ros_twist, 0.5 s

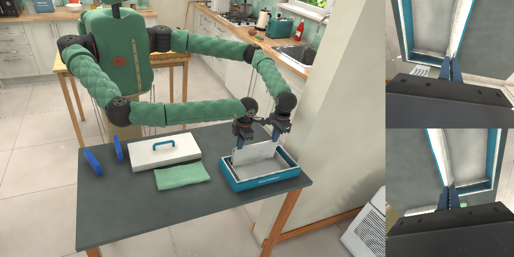R 826 276 135, 1 0 -100, 97 -22 1, 4. L 868 461 135, 0 0 -100, -98 22 0, 5. Base. Camera 1418 -380 876, -66 44 -61, 52 85 4

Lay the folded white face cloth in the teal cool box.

right_twist: {linear: {x: 0.113, y: -0.025, z: -0.065}, angular: {x: 0.00, y: 0.01, z: 0.02}}
right_gripper: {position: 0.002}
left_twist: {linear: {x: 0.114, y: -0.027, z: -0.066}, angular: {x: 0.00, y: 0.00, z: 0.00}}
left_gripper: {position: 0.003}
cmd_vel: {linear: {x: 0.000, y: 0.000}, angular: {z: -0.002}}
